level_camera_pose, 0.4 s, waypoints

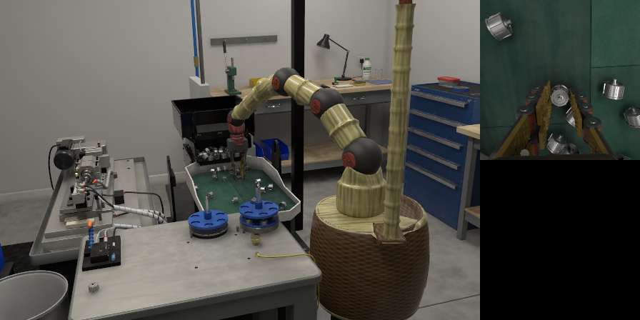R -35 719 2000, 0 100 -1, -97 0 -24, 26. Base. Camera 690, -1 31 95, 100 4 0
R491680750500600499403500476026 B500500500

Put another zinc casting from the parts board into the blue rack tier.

R491678750500600499403500476000
